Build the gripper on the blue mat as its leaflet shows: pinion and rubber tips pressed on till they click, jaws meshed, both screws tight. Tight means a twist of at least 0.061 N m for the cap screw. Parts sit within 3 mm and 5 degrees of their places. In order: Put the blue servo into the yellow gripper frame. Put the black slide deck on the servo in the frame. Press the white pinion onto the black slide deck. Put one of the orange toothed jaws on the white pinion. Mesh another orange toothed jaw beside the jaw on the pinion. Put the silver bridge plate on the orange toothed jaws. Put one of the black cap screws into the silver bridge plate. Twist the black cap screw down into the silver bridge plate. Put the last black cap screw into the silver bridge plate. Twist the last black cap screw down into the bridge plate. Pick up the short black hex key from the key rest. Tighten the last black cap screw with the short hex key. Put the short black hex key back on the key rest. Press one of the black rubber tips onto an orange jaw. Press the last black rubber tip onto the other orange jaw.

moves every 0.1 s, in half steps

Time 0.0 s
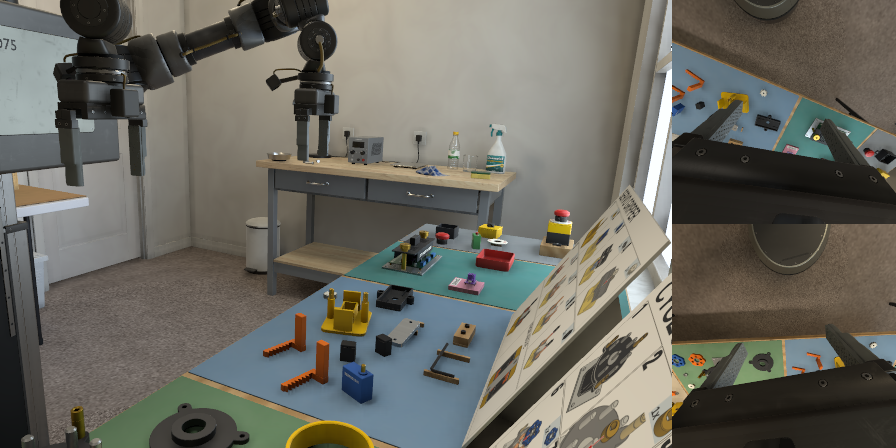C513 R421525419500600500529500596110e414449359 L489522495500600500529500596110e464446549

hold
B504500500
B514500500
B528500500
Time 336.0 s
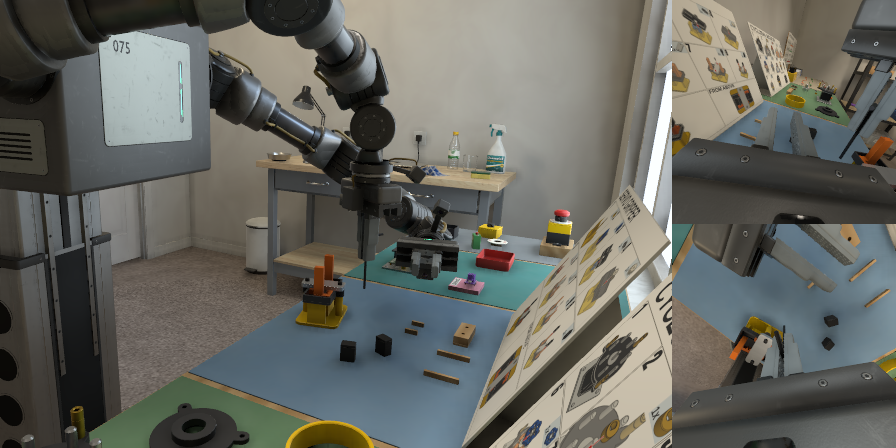C513 R515559446500600500554500416004e483461400 L539560438479500402402500521020e507529548

hold
hold
hold
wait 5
R496492500
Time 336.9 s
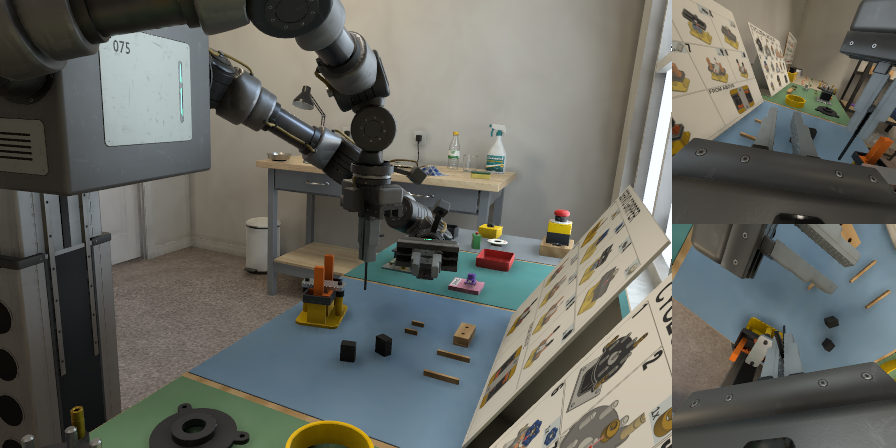C513 R515559446500600500554500416004e484461401 L539560438479500402402500521020e507529548

R488482502
R479474504
R471470507
R463480511
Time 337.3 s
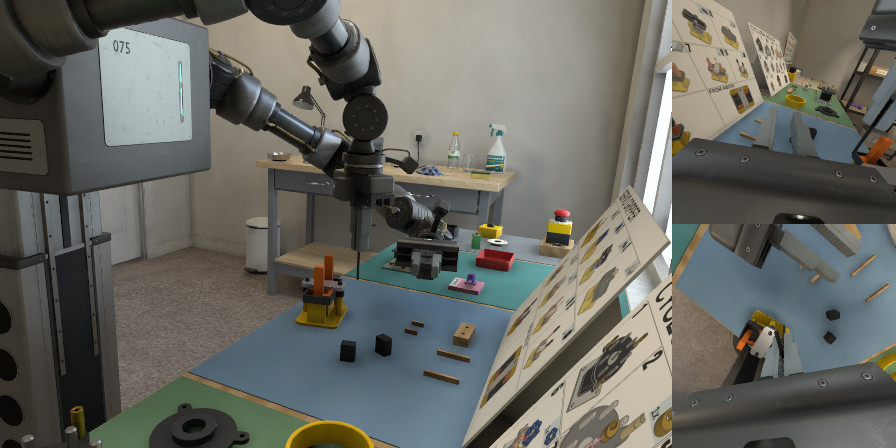C513 R511554448500600500554500416004e483458399 L539560438479500402402500521020e507529548

R460490513
R459498515
R458500517
R456500516
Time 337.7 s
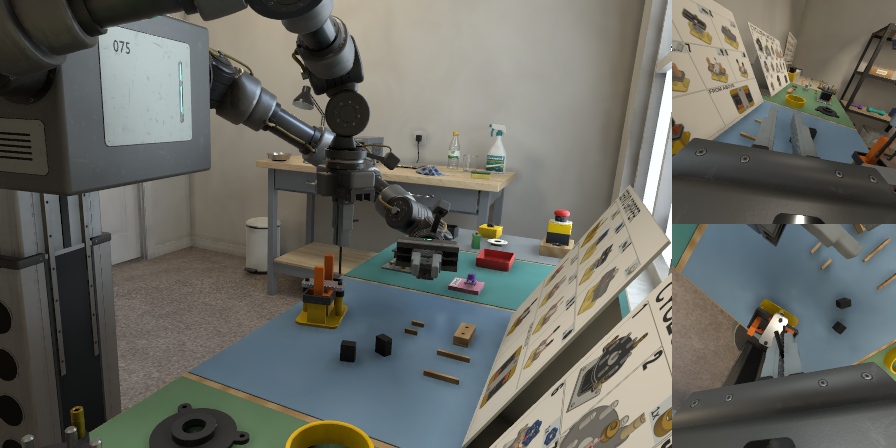C513 R503554450500600500554500416004e482457399 L539560438479500402402500521020e507529548

R456500518
R456500516
R458500517
R460504513e499498508
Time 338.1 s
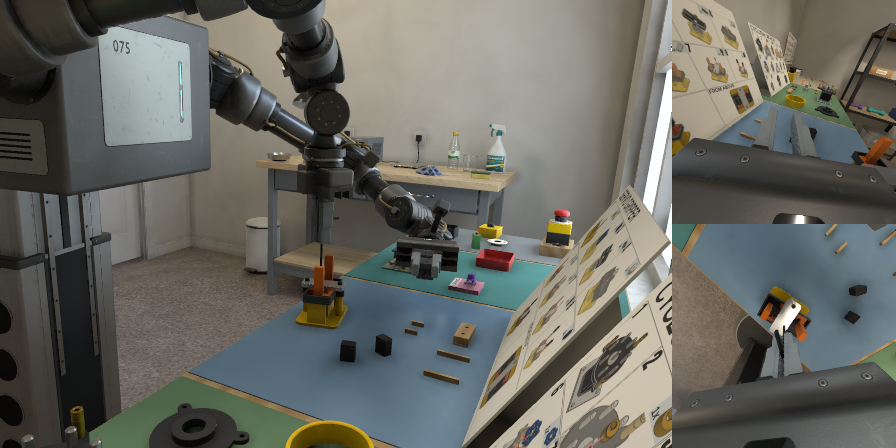C513 R495554454500600500554500416004e482456400 L539560438479500402402500521020e507529548

R465510511e499500508
R475512509
R485514505
R492510503
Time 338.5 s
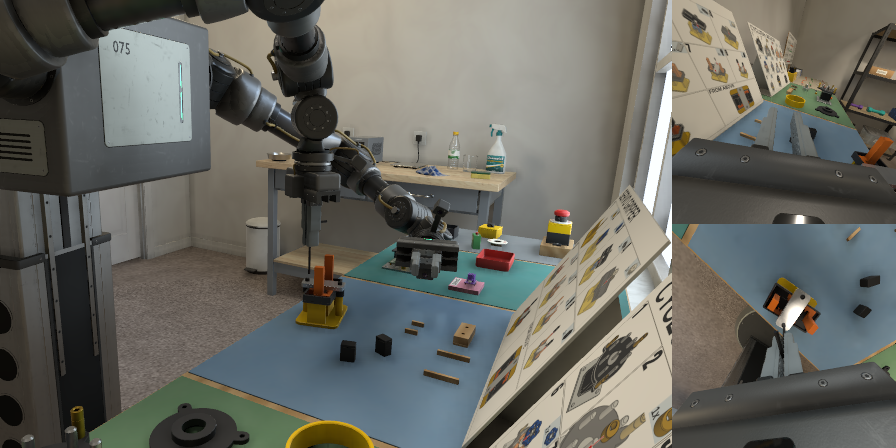C513 R491556455500600500554500416004e482457402 L539560438479500402402500521020e507529548

R496508500
R496506500
hold
hold
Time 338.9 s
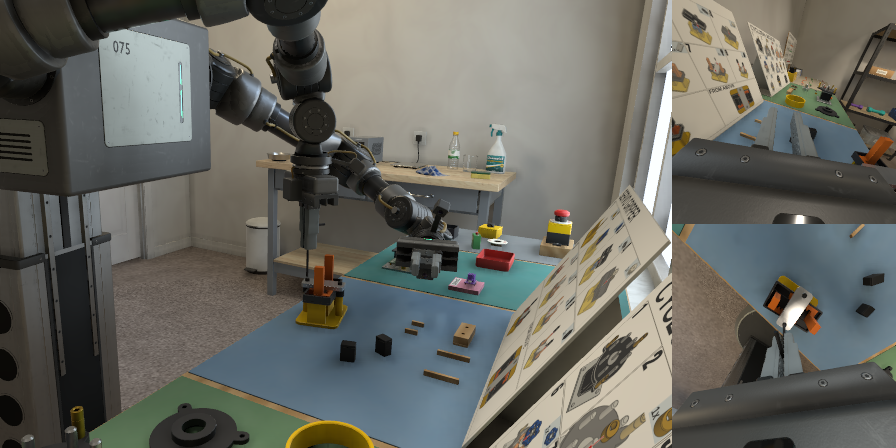C513 R490557455500600500554500416004e482458402 L539560438479500402402500521020e507529548

hold
hold
hold
R500500500
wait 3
R501502498
hold
R501504498
R500502500
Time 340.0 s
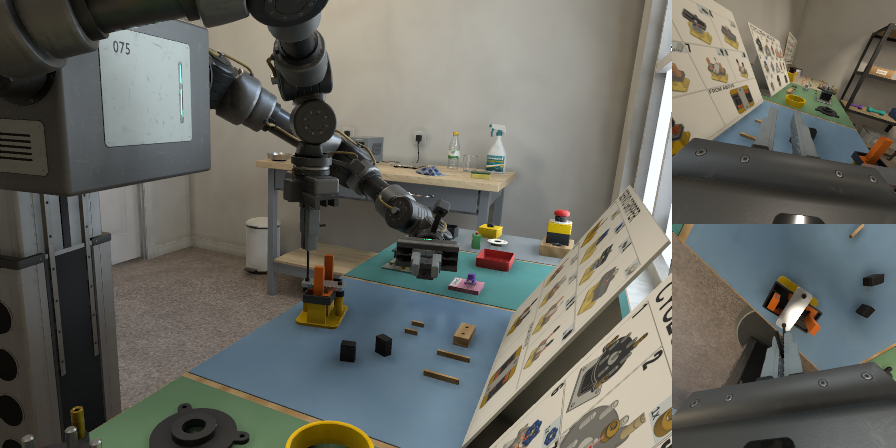C513 R490558455500600500554500416004e483458402 L539560438479500402402500521020e507529548

hold
hold
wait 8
R498502499
hold
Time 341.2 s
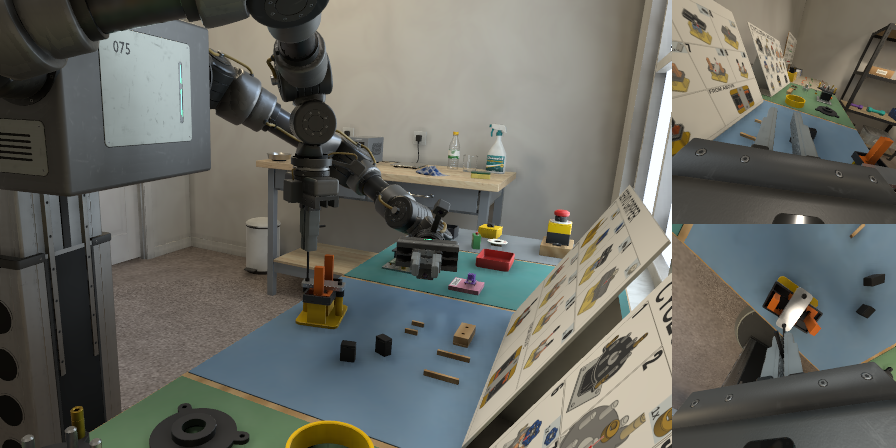C513 R490558455500600500554500416004e483459402 L539560438479500402402500521020e507529548

hold
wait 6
R500502500500508500500
R501502498500518500500
R501500498500524500500
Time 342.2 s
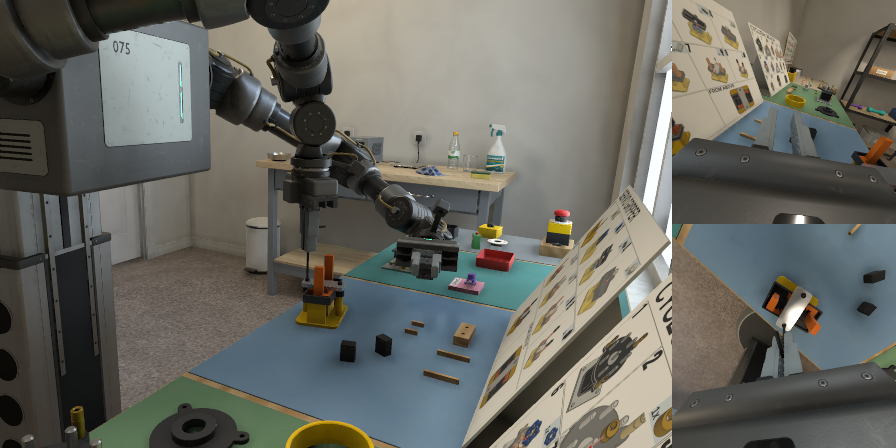C513 R490558455500600500550500413004e483459402 L539560438479500402402500521020e507529548

R501500498500526500500
R502500501500524500500
R502500501500524500500
hold
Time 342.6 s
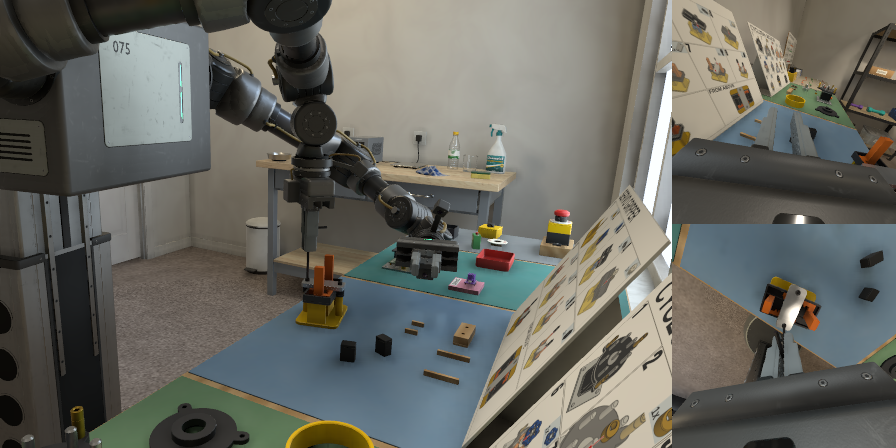C513 R490558455499600500535500406004e483460401 L539560438479500402402500521020e507529548

hold
hold
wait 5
R500500500501510498500
R500500500501520498500
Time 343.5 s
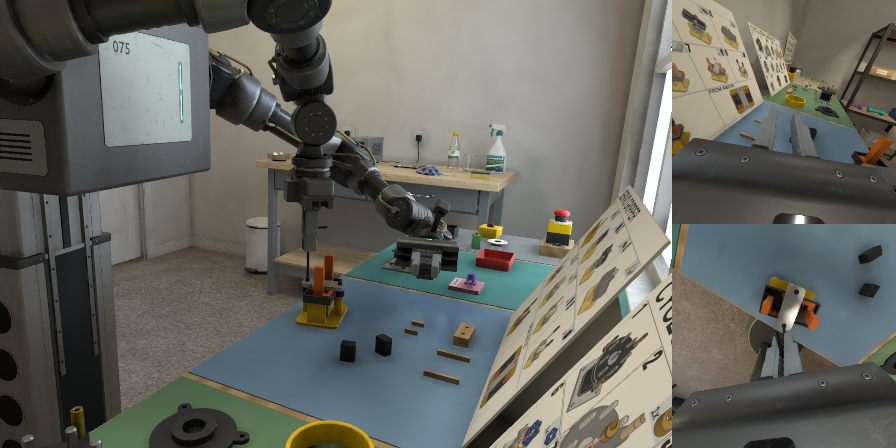C513 R490558455500600500531500405004e483461401 L539560438479500402402500521020e507529548

R501500498500524500500
R501502498500524500500
R501502498500524500500
R500502500500524500500
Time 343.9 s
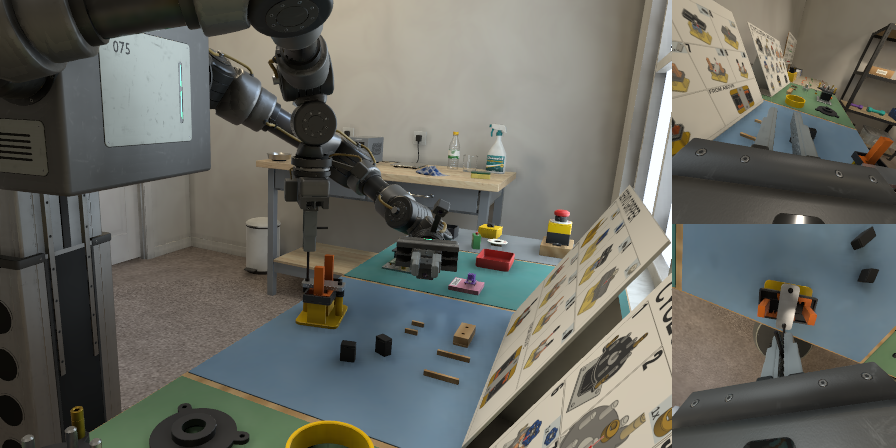C513 R490558455500600500515500401004e484462400 L539560438479500402402500521020e507529548

R500500500500516500500
hold
hold
hold
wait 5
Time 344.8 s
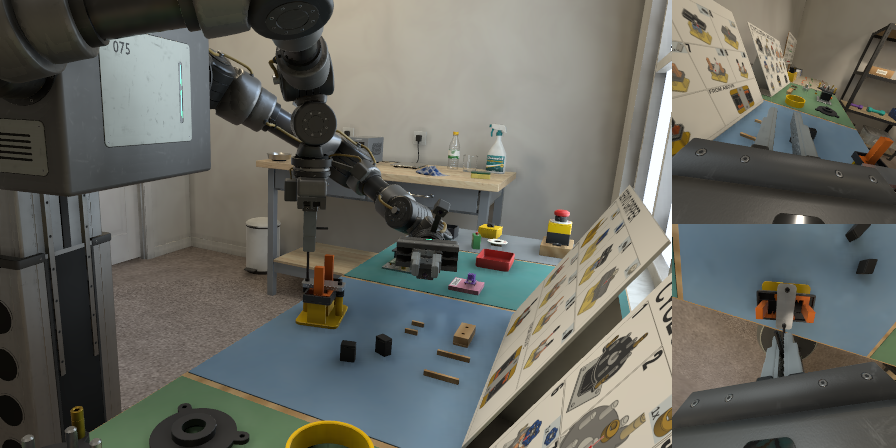C513 R490558455499600500508500400004e484463400 L539560438479500402402500521020e507529548

R501500498501508498500
R501500498501518498500
R501500498500524500500
R501502498500524500500
